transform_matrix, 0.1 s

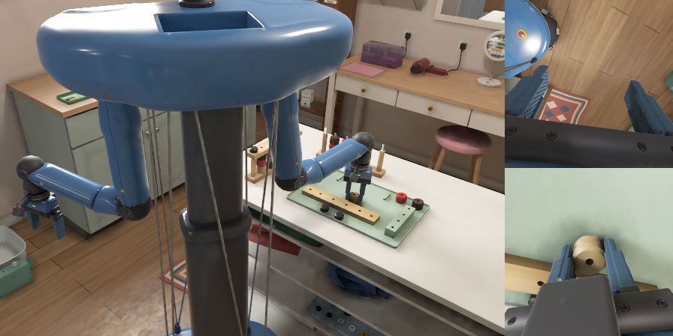R 210 -575 826, 0 0 -100, -46 -89 0, 38. L 220 472 864, 0 0 -100, 64 77 0, 94. Base. Camera -1007 152 1768, 82 -23 -52, -26 -97 2
right matrix: 0.887 -0.461 0.002 0.210 -0.461 -0.887 -0.001 -0.575 0.002 0.000 -1.000 0.826; gripper: 0.038
left matrix: -0.765 0.644 0.002 0.220 0.644 0.765 -0.002 0.472 -0.002 0.000 -1.000 0.864; gripper: 0.094
base: 0.000 0.000 0.000

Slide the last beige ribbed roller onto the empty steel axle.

right matrix: 0.888 -0.461 0.002 0.211 -0.461 -0.888 -0.001 -0.574 0.002 0.000 -1.000 0.831; gripper: 0.001
left matrix: -0.765 0.644 0.002 0.219 0.644 0.765 -0.002 0.472 -0.003 0.000 -1.000 0.864
